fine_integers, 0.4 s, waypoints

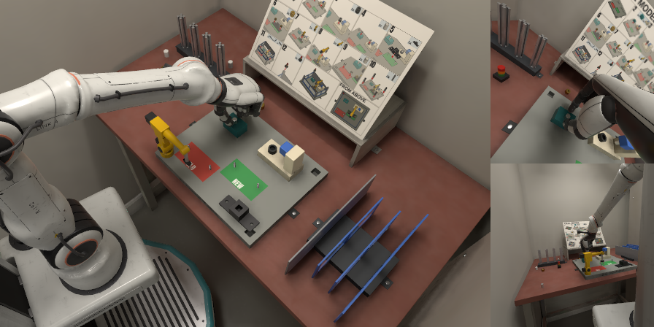R 560 136 79, 2 0 -100, 97 22 2, 8, tips 22 45 177, 22 87 178, 10 63 92, -15 60 81, -31 58 74. Base. Camera 212 -477 956, 28 45 -85, 85 -52 0
56020,13646,7856,19480,24431,153,810,2185,4533,17651,2239,8654,17838,963,6293,9185,-1452,5953,8142,-3097,5821,7382,0,0,0

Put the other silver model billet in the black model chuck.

53193,16584,11462,19532,24491,9,1072,2195,4314,17650,2174,8893,17846,872,6264,10174,-1448,5739,9086,-3058,5633,8078,12,7,0
